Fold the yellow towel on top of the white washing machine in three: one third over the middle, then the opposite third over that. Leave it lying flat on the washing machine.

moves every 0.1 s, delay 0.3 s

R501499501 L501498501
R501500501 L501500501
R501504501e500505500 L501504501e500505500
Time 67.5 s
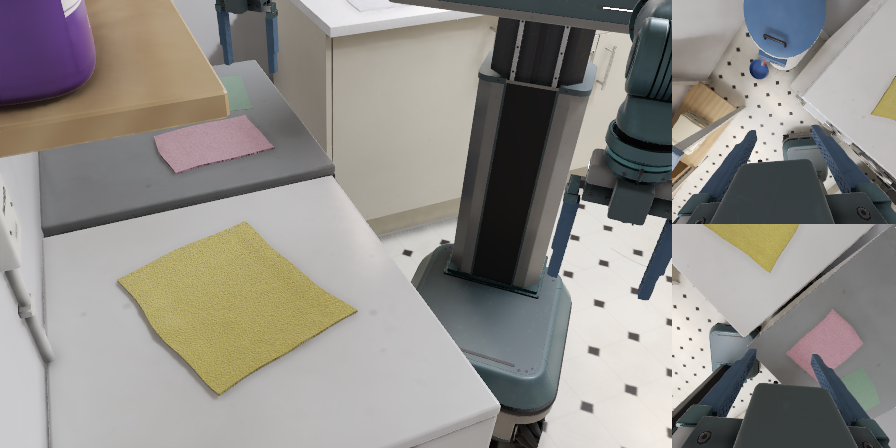C537 R464612517500600500408500540080e485549530 L571612373500600499408500539080e582549397

R501509500e500511500 L501509501e500511500
R501515500e500516500 L500515500e500516500
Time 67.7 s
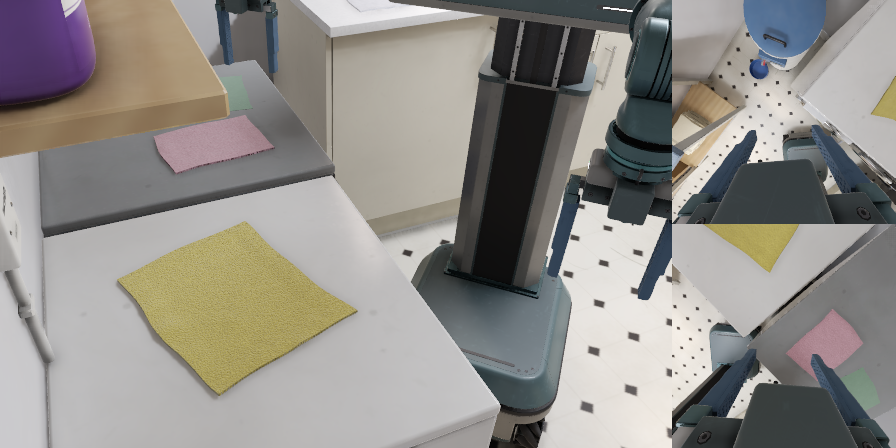C537 R464612517500600500408500540080e485549530 L571612373500600499408500539080e582549397

R501520501e500520500 L500520500e500520499
R500524501e500522500 L501524501e500522500
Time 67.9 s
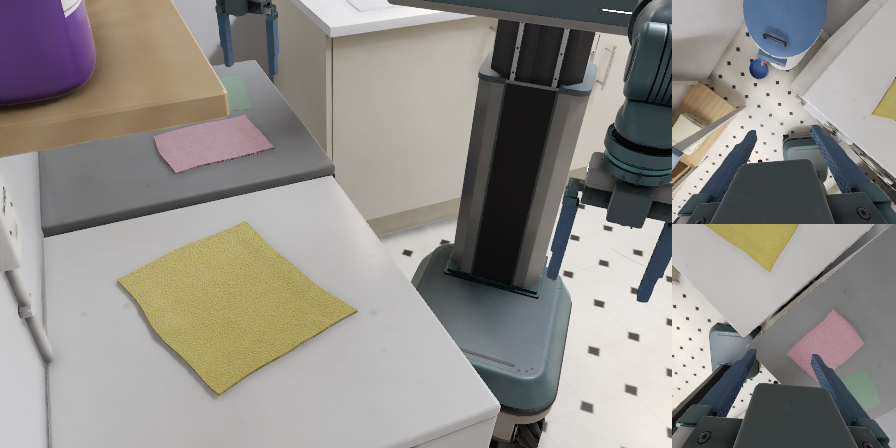C537 R464615517500600500408500540080e485552530 L571615373500600499408500539080e582552397

R500528501e500522500 L501527501e500522500
R501528501e500522500 L501527501e500522500
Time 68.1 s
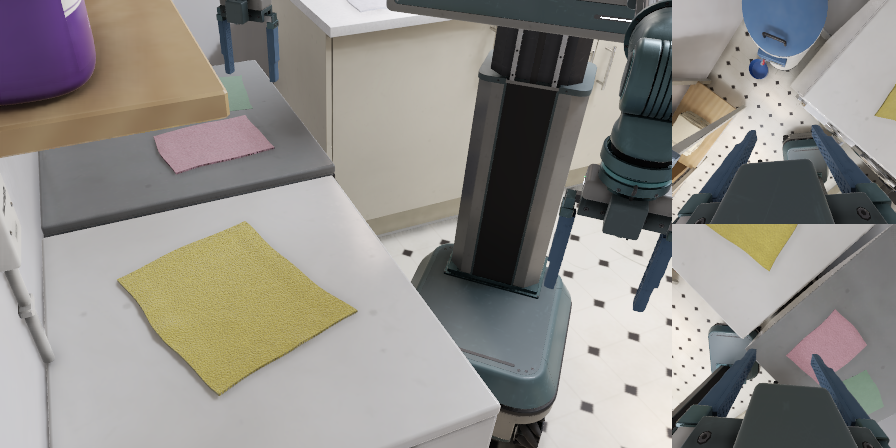C537 R464618517500600500408500540080e485554529 L571618373500600499408500539080e582554397

R501527501e500522500 L501526501e500522500
R501527500e500522500 L501527501e500522500
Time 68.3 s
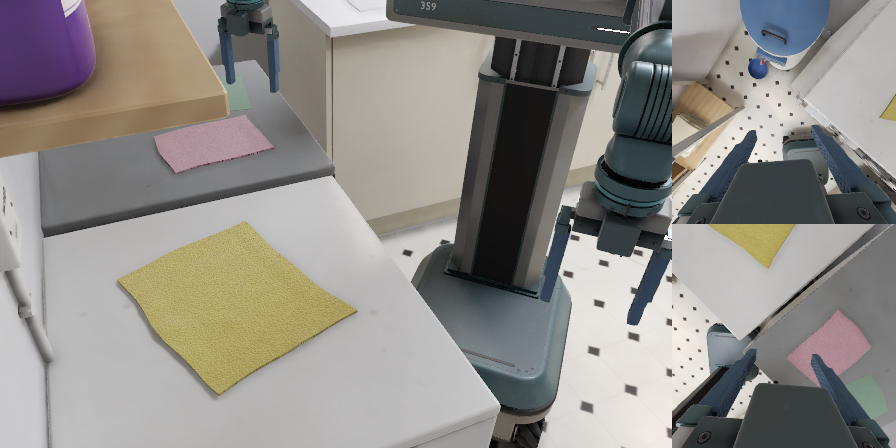C537 R463623517500600500408500540080e485559530 L571623373500600500408500539080e582559397

R501527500e500522499 L501527500e500522500
R501527501e500522500 L501527500e500522500
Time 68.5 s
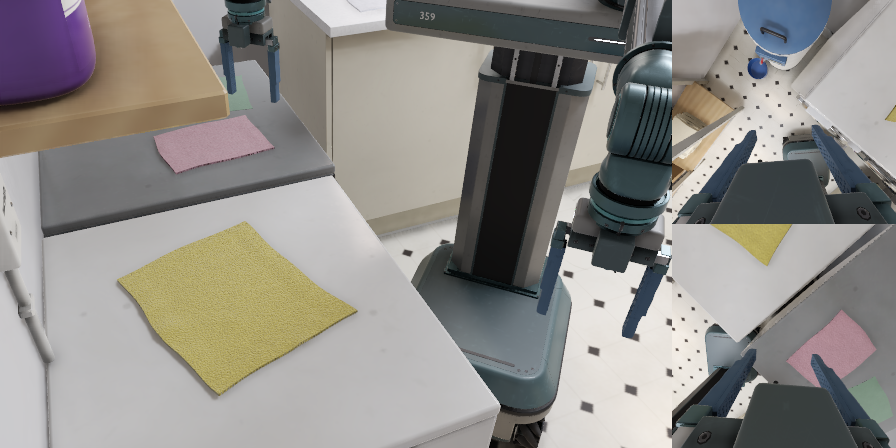C537 R464629517500600500408500540080e485566530 L571629373500600499408500539080e582566397

R501526501e500522500 L501526501e500522500
R501528501e500522500 L500527501e500522500
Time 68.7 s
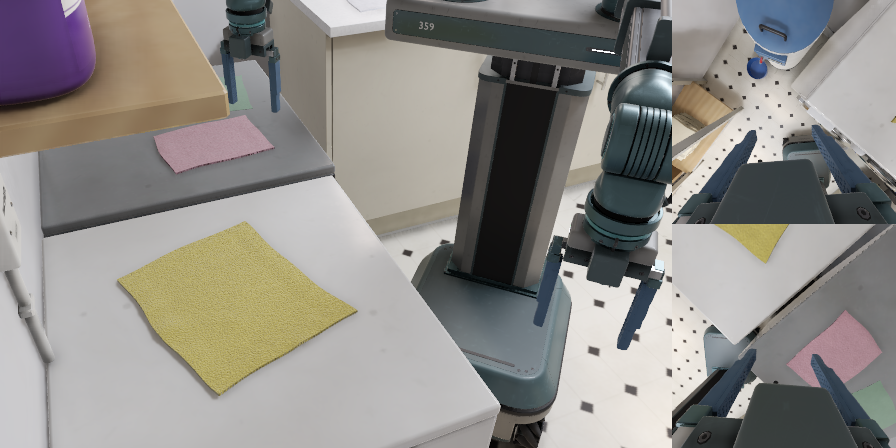C537 R464633517500600500408500540080e485569530 L571633373500600499408500539080e582569397

R501527500e500522500 L500527501e500522500
R500527500e500522500 L501527501e500522500
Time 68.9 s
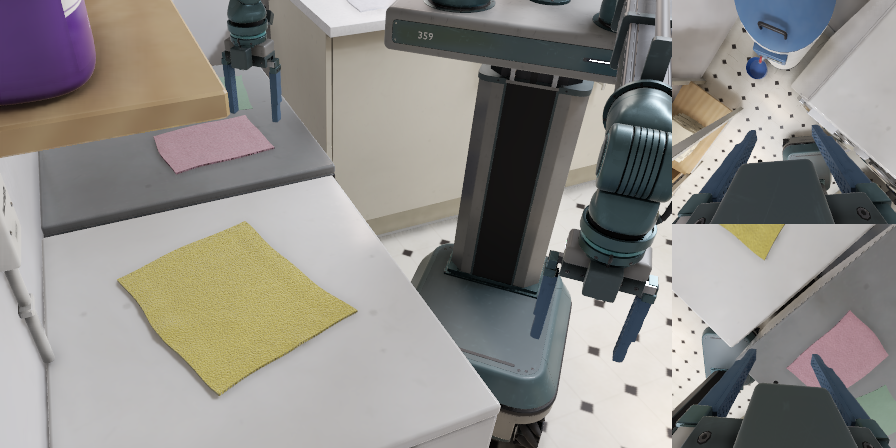C537 R464639517500600500408500540080e485576530 L571639373500600499408500539080e582576397

R500527501e500522500 L501527501e500522500
R501527501e500522500 L501527500e500522500
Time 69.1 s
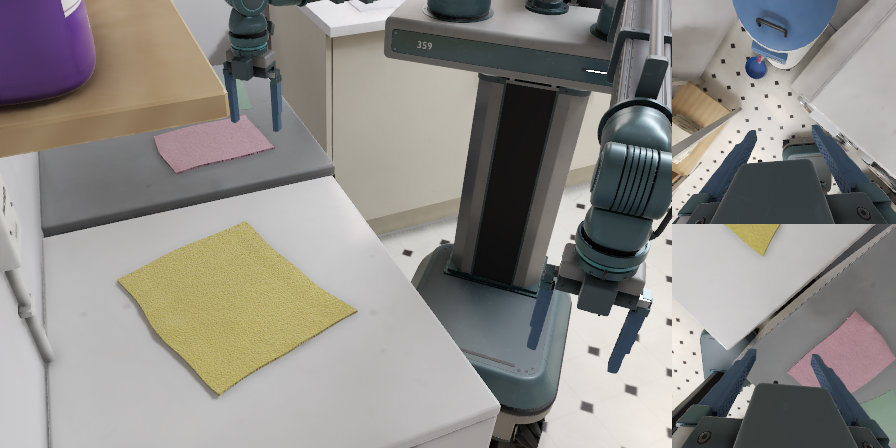C537 R464644517500600500408500540080e485581530 L571644373500600499408500539080e582581397

R501527501e500522500 L501526500e500522500
R501526501e500522500 L501526501e500522500
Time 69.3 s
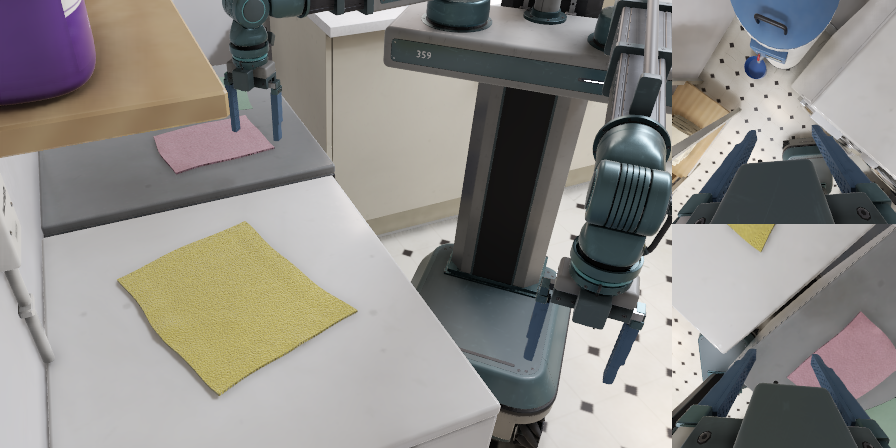C537 R464648517500600500408500540080e485584529 L571648373500600499408500539080e582584397

R501526501e500522500 L500525501e500522500
R501522500e500522500 L500522501e500522500
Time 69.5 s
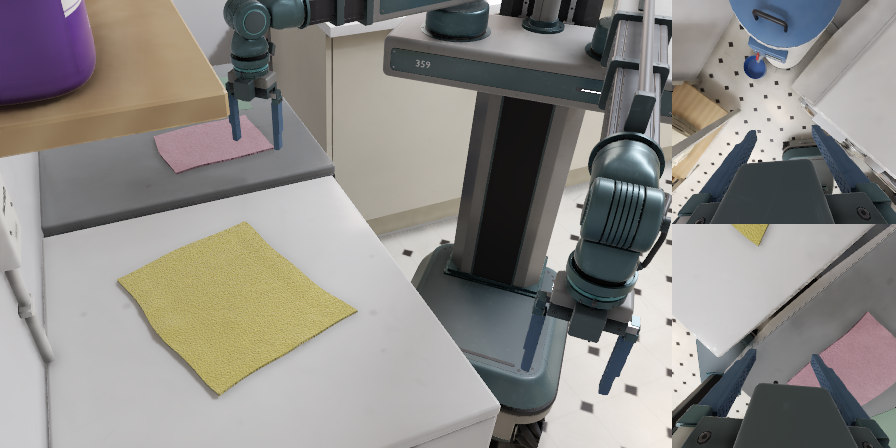C537 R464654517500600500408500540080e485591529 L571654373500600499408500539080e582591397

R500517500e500519500 L501517501e500519500
R500509501e500511500 L501509501e500511500
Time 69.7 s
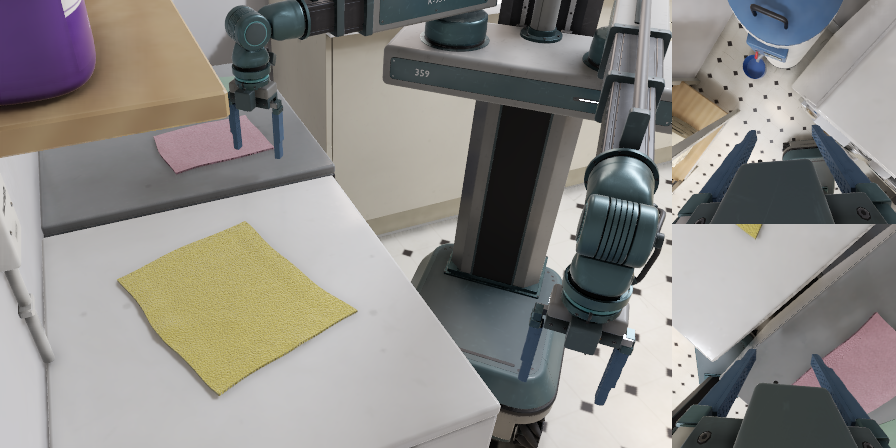C537 R464659517500600500408500540080e485596530 L571659373500600499408500539080e582596397

R501502501
hold
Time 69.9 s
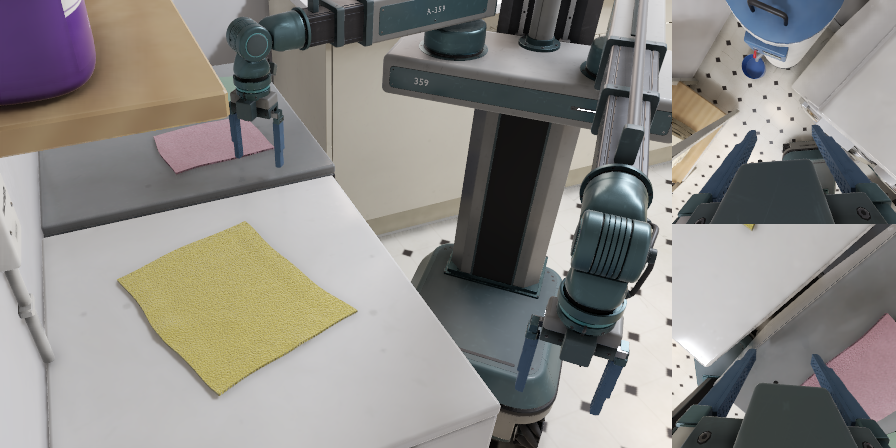C537 R464664517500600500408500540080e485601529 L571664373500600500408500539080e582601397

hold
hold
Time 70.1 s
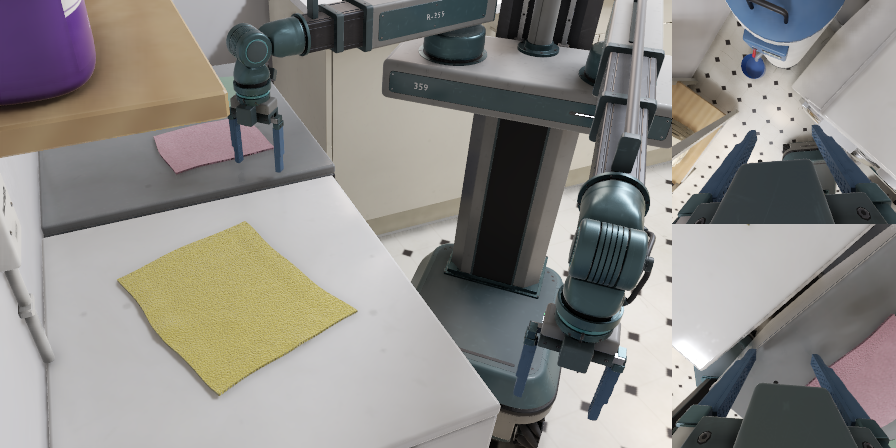C537 R464665517500600500408500540080e485602529 L571665373500600499408500539080e582602397

R496499494498500501468 L490499508500503503468
R492499486495500502500 L479498518500506505500
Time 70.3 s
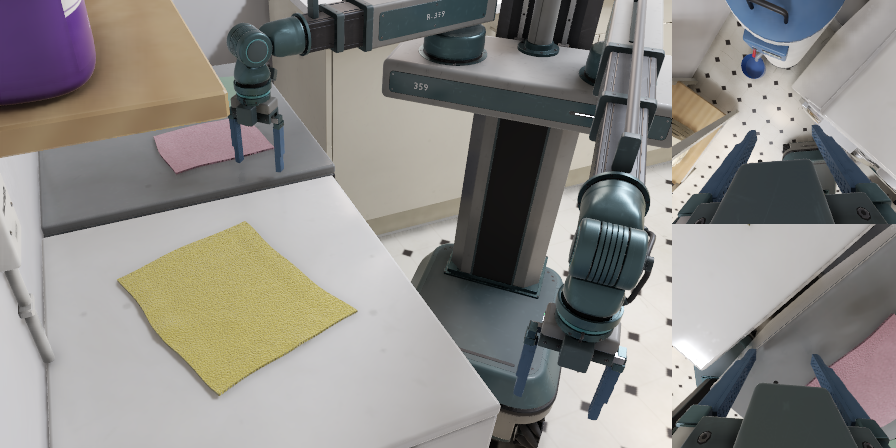C537 R464664517500600500408500540080e485602529 L571664373500600499408500539080e582602397

R488498479493500503500 L470498526499508507500
R486497475493501504500 L463497531498509508500
R485497474492501504500 L461496533498510509500
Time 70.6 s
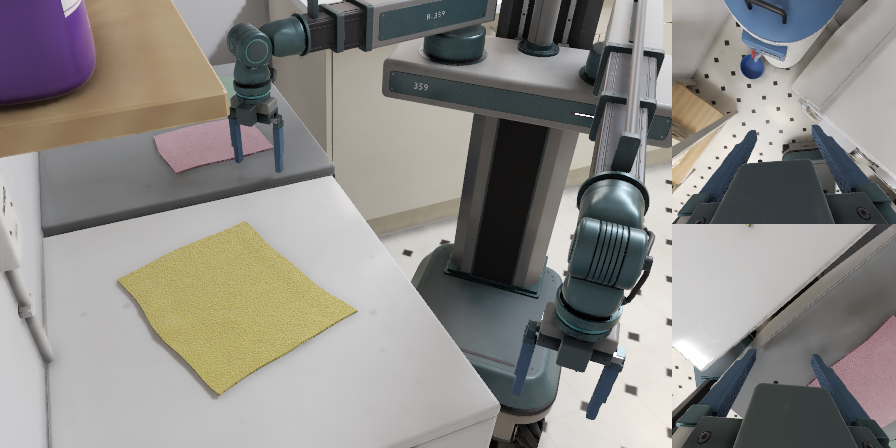C537 R463664516499600499408500540080e485602529 L569664374498600500409498541080e581602398

R485496474492500504500 L461496533498511509500
R485495474492500504500 L461495532497510508500
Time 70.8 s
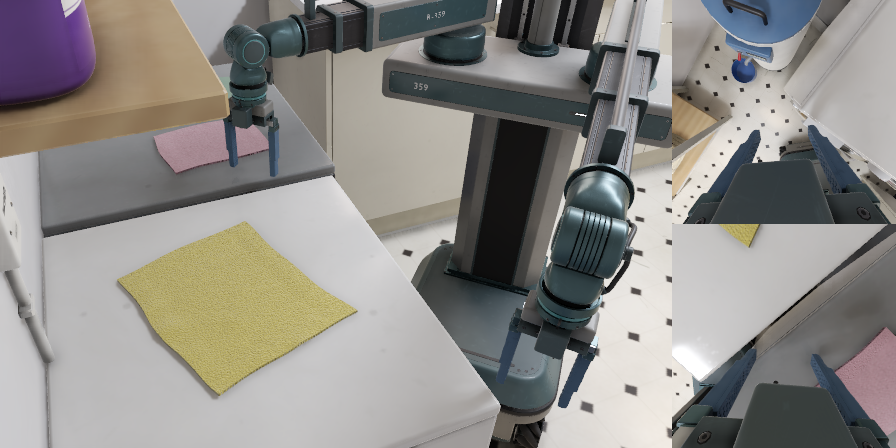C537 R460664510497600493408500540066e483602526 L560664381492600499412493548054e576602407

R485495473493501504500 L460495532497510508500
R485495473493501503500 L460495533497510507500
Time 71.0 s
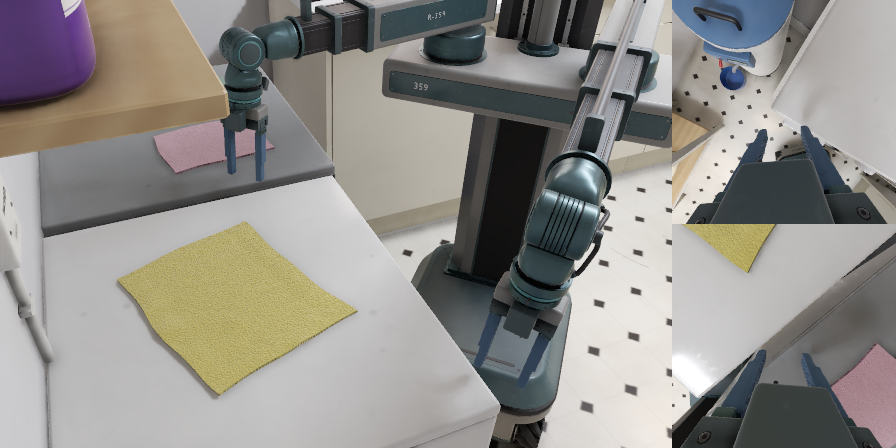C537 R457664505495599489409500540048e482602525 L554664387487599498416490553048e574602410

R486495473493500503500 L461495532497510507500
R486494474494500503500 L462495532497510506500
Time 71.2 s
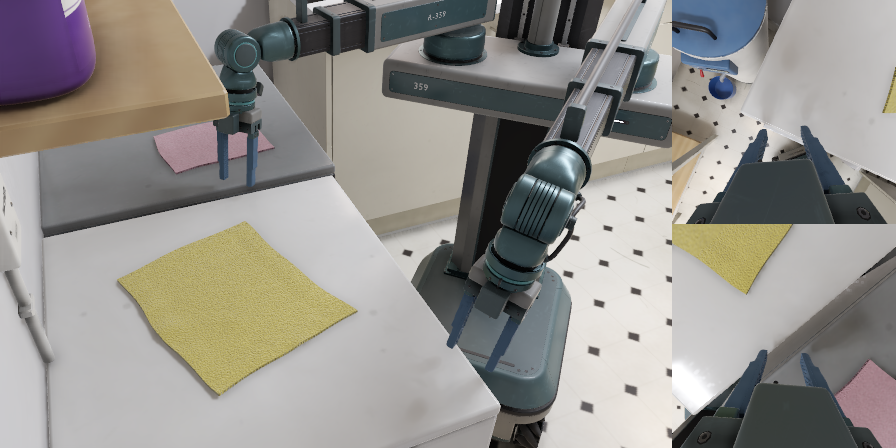C537 R453663498491598482409499541048e479602522 L543663396480598497422486561048e568602420

R485494474495500503500 L462494532497509506500
R485494474495501502500 L461494532496510505500
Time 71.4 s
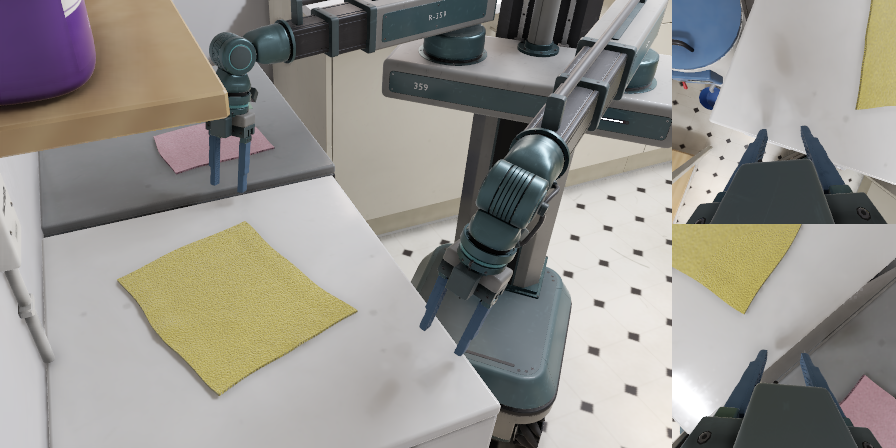C537 R450663493489597478409499541048e478602520 L536663401476597497426484566048e566602424

R486495474496501502500 L461495532496510504500
R486495474496500502500 L462496532496509504500
